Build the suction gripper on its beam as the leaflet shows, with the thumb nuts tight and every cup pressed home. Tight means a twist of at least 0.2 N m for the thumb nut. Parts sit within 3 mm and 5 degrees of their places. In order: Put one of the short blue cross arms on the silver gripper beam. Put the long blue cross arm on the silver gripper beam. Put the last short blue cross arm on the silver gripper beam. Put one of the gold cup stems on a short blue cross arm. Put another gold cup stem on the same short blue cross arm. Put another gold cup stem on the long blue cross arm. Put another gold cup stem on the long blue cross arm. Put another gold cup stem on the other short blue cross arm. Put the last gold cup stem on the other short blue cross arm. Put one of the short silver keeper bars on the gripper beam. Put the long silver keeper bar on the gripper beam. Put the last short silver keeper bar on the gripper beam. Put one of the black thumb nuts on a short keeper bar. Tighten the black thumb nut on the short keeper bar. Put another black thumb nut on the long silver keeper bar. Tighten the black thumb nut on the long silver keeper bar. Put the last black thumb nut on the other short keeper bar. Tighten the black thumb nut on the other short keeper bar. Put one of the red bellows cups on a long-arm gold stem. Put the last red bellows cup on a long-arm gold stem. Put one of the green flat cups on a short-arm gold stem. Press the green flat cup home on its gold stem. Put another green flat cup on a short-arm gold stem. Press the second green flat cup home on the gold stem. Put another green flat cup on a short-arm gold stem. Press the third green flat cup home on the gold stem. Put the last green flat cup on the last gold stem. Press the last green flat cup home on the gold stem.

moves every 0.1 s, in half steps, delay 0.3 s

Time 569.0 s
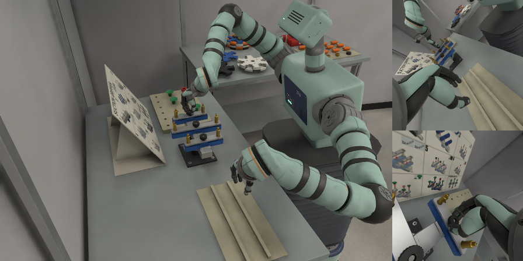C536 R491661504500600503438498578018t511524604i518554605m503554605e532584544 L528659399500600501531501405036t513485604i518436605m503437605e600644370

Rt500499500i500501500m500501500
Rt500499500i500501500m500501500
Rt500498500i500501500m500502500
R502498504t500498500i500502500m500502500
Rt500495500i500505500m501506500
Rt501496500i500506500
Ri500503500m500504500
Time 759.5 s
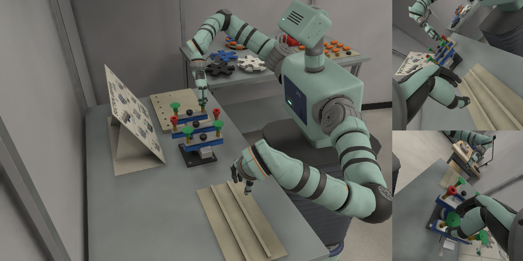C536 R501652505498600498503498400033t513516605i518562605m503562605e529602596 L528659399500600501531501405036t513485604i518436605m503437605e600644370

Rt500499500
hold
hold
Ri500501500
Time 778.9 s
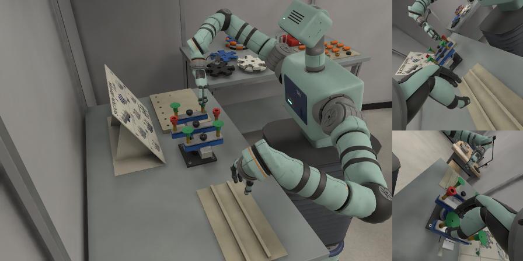C536 R501651505498600498503498400035t513515604i518564606m503563605e529601596 L528659399500600501531501405036t513485604i518436605m503437605e600644370

hold
R504494502
hold
R502492502m500498500
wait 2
R502498502
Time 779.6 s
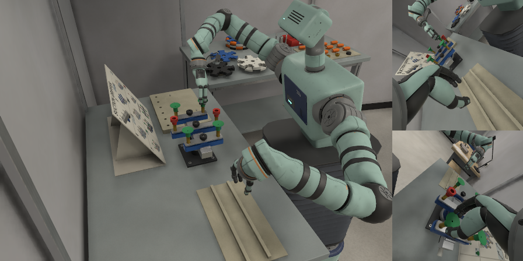C536 R501650505498600498503498400033t513517604i518563605m503563605e529601596 L528659399500600501531501405036t513485604i518436605m503437605e600644370

Rt500501500
Ri500499500
R502498502t500499501i500500501m500501500
R502492502t500494501i500505501m500505500
R502484502t500484501i500515501m500514500
R502472504t500479500i500520500m500519500
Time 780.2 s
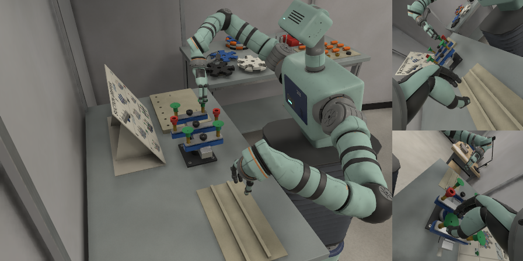C536 R501650505498600498503498400030t513519604i518561605m503562605e529601596 L528659399500600501531501405036t513485604i518436605m503437605e600644370

R502462506t500482500i500516499m500516500
R505460524500504500500
R509466544500508500500e529488531
R512480566498512500500e541496549
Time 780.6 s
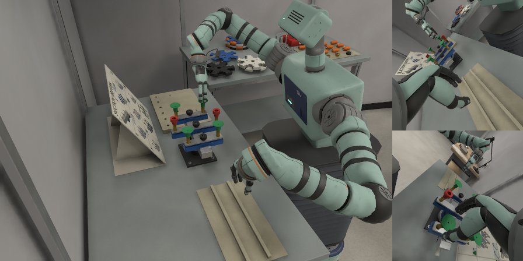C536 R501645506498600498503498400068t512499605i518580606m503580606e530599596 L528659399500600501531501405036t513485604i518436605m503437605e600644370

R512494582498514500500
R512500588500516498500
R514500590502516498500
R514500588502516500500
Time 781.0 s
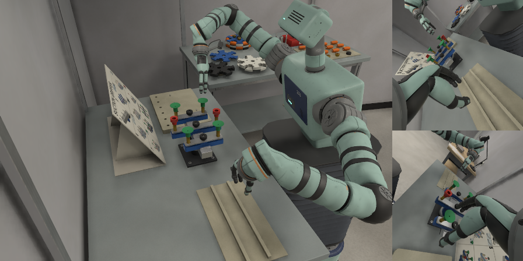C536 R503641516498600497496497400075t512495605i518583605m503583605e537598604 L528659399500600502531502405036t513485604i518436605m503437605e600644370

R514498586502514500500
R514498580502514498500
R512500572500512498500
R510500558500510500500
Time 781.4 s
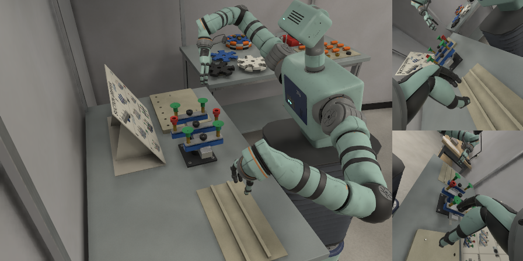C536 R505641536497600498484497401075t512495605i518583605m503583605e550603618 L528658400500600502531501405036t513485604i518436605m503437605e600644370

R509498546502508500500
R507498532502506500500
R502498518
R502498508
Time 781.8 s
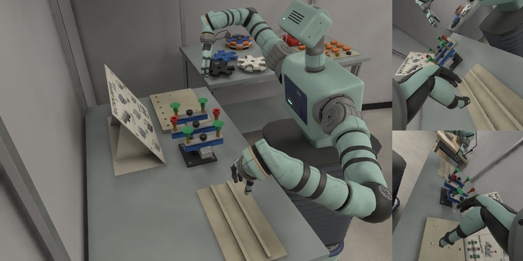C536 R507641550497600497475497403075t512495605i518583605m503583605e562608626 L528658400500600501531501405036t513485604i518436605m503437605e600644370

hold
hold
hold
hold
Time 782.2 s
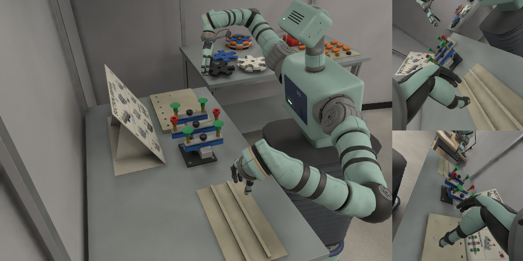C536 R508641554497600498473498404075t512495605i518583605m503583605e565610628 L528659400500600501531501405036t513485604i518436605m503437605e600644370

hold
hold
hold
hold
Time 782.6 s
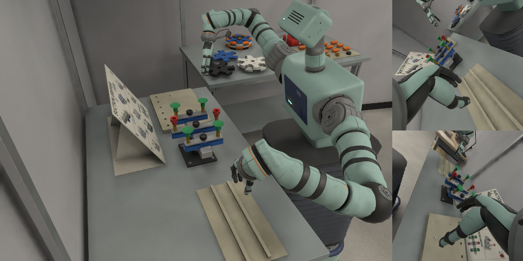C536 R508641554497600498474498404075t512495605i518583605m503583605e565610628 L528658400500600501531501405036t513485604i518436605m503437605e600644370

hold
hold
hold
hold
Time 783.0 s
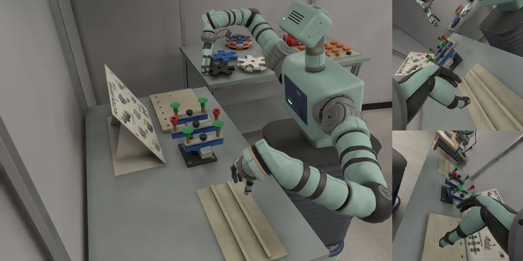C536 R508641554497600498474498404075t512495605i518583605m503583605e565610628 L528658400500600501531501405036t513485604i518436605m503437605e600644370

done
